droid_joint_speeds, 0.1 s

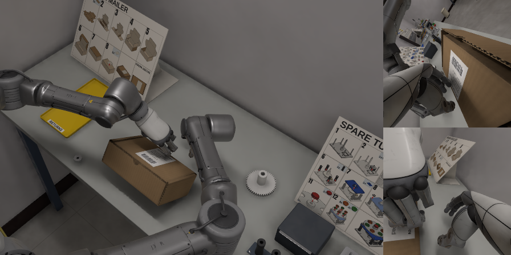R joints 68 37 -70 79 91 -46 2, 727 -39 65, -20 17 -97, 64 77 0, 59, tips 12 13 134, 26 89 136, 6 89 136, -11 43 71. L joints 59 37 -61 105 62 -59 -21, 654 8 92, 33 8 -94, -1 100 8, 34, tips 15 -28 134, 26 -82 137, 6 -74 135, -11 -43 71. Torso joints 763. Base. Camera 61 -630 1202, 49 42 -76, 65 -76 0

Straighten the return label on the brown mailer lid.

[0.00, -0.01, 0.00, -0.01, 0.00, 0.00, -0.01, 0.43, 0.000, 0.000, 0.000, 0.000, 0.000, 0.000, 0.000, 0.000, 0.000, 0.000, 0.000, 0.000, 0.00, 0.00, 0.00, -0.01, 0.00, 0.00, 0.00, 0.68, 0.000, 0.000, 0.000, -0.005, 0.022, -0.001, 0.000, 0.000, 0.000, 0.000, 0.000, 0.000, 0.000, 0.000, 0.000, 0.00]
